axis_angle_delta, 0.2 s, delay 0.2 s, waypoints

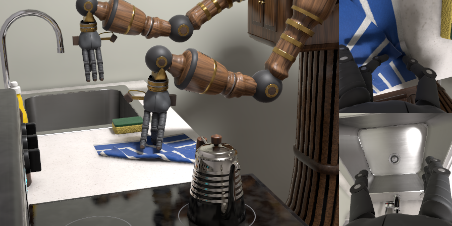R 698 -237 130, 0 0 -100, 0 100 0, 126, tips 0 -75 145, 23 74 147, 0 74 147, -23 74 147. L 576 196 19, 5 -6 -100, -39 -92 4, 31, tips 0 26 145, 23 -101 131, 0 -23 146, -23 -103 129. Camera 938 1718 570, -25 -92 -29, -96 27 -3

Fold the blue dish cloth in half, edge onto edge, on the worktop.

right position: 0.0 0.0 0.0
left position: 0.2 0.4 -0.1; rotation: -0.82 0.54 0.18 0.1; gripper: 1.8; thumb: 0.0 -0.7 0.0; index: 0.0 -0.3 -0.3; middle: 0.0 0.7 0.0; ring: 0.0 0.0 0.0
